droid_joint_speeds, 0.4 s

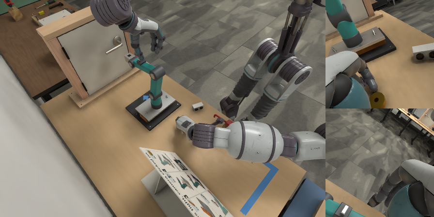R joints 108 28 -105 93 121 -106 -138, 579 -97 1111, 0 0 -100, -93 -37 0, 46, tips 21 25 153, 29 91 155, 6 91 155. L joints 19 33 -30 101 67 -68 -40, 485 102 742, -18 -12 -98, -36 93 -4, 26, tips 24 -26 133, 25 -90 135, 9 -54 93. Torso joints 554. Base. Camera 736 520 1577, -18 -58 -80, -93 38 -6

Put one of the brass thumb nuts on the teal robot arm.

[0.00, 0.00, 0.00, 0.00, 0.00, 0.00, 0.00, 0.61, 0.000, 0.000, 0.000, 0.000, 0.000, 0.000, 0.000, 0.000, 0.000, 0.00, 0.00, 0.00, 0.00, 0.00, 0.00, 0.00, 0.86, -0.002, -0.011, 0.000, 0.002, 0.020, 0.000, 0.000, 0.000, 0.000, 0.000, 0.000, 0.000, 0.000]
